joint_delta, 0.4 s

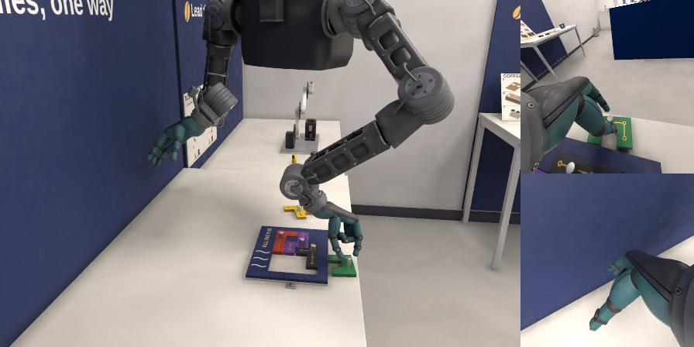R joints 3 11 -46 118 -40 -108 150, 438 -120 237, 74 8 -67, -11 -97 -24, 96, tips 15 -12 123, 21 106 124, 4 106 125, -13 107 122. L joints 42 51 -98 101 51 -98 -136, 272 366 41, 20 35 -92, 87 -50 0, 14, tips 15 -26 124, 15 -67 126, 6 -43 74, -10 -40 66. Torso joints 529. Base. Camera 1133 775 589, -73 -59 -34, -62 78 -1

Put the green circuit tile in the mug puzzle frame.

L490485497472494515497499t500500500i500500500m500500500r500500500 B500500500
